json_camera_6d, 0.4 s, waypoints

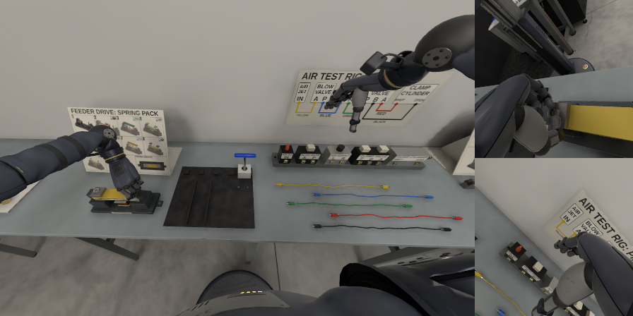R 301 -123 463, 0 66 75, -18 -73 65, 96, tips 15 -12 123, 21 106 124, 4 106 125, -13 107 122, -28 104 102. L -391 129 597, 1 65 76, -53 -64 56, 5, tips 18 -32 106, 18 -60 108, 7 -45 63, -10 -42 56, -22 -41 51. Base. Camera 621, 0 -66 -75
{"right": {"position": [0.301, -0.123, 0.463], "rotation": [-0.984, 0.133, -0.117, -0.177, -0.735, 0.654], "gripper": 0.096, "thumb": [0.015, -0.012, 0.123], "index": [0.021, 0.106, 0.124], "middle": [0.004, 0.106, 0.125], "ring": [-0.013, 0.107, 0.122], "little": [-0.028, 0.104, 0.102]}, "left": {"position": [-0.391, 0.129, 0.597], "rotation": [-0.849, 0.409, -0.336, -0.529, -0.637, 0.561], "gripper": 0.005, "thumb": [0.018, -0.032, 0.106], "index": [0.018, -0.060, 0.108], "middle": [0.007, -0.045, 0.063], "ring": [-0.010, -0.042, 0.056], "little": [-0.022, -0.041, 0.051]}, "base": [0.000, 0.000, 0.000]}

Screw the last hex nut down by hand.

{"right": {"position": [0.301, -0.124, 0.463], "rotation": [-0.984, 0.133, -0.117, -0.178, -0.735, 0.655], "gripper": 0.096, "thumb": [0.015, -0.012, 0.123], "index": [0.021, 0.106, 0.124], "middle": [0.004, 0.106, 0.125], "ring": [-0.013, 0.107, 0.122], "little": [-0.028, 0.104, 0.102]}, "left": {"position": [-0.391, 0.130, 0.597], "rotation": [-0.978, 0.159, -0.137, -0.210, -0.730, 0.650], "gripper": 0.010, "thumb": [0.018, -0.029, 0.107], "index": [0.018, -0.064, 0.108], "middle": [0.007, -0.044, 0.063], "ring": [-0.010, -0.042, 0.056], "little": [-0.022, -0.041, 0.051]}, "base": [0.000, 0.000, 0.000]}
